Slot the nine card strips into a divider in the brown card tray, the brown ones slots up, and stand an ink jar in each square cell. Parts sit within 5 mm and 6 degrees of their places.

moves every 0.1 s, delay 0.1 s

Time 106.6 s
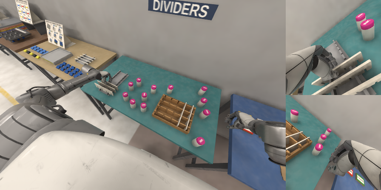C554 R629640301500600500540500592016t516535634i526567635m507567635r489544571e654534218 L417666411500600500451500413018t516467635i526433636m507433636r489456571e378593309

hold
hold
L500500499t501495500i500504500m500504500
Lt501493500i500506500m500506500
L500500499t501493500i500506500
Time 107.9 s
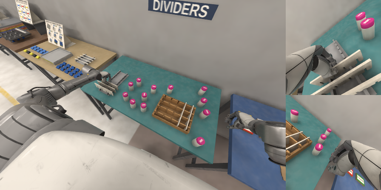C554 R629640301500600500540500592016t516535634i526567635m507567635r489544571e654534218 L417665411500600500451500413001t517458634i526440636m507440635r489456569e378592309

L505465496t501486495r500500497
L515464491500502500500t501486495i499508497r500500497
L526464486499504499500t501485495r500499497
L534467482499508499500t501485495r500499497
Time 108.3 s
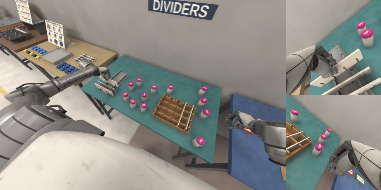C553 R629640301500600500540500592016t516535634i526567635m507567635r489544571e654534218 L419652410499600500450500413001t517458634i526440635m507440635r489456565e374586308

L539470480500512500500t501485495r500499497
L537476480500513500500t501485495
L534483481499512500500t501485495r500499498
L537491481499512499500t501485495
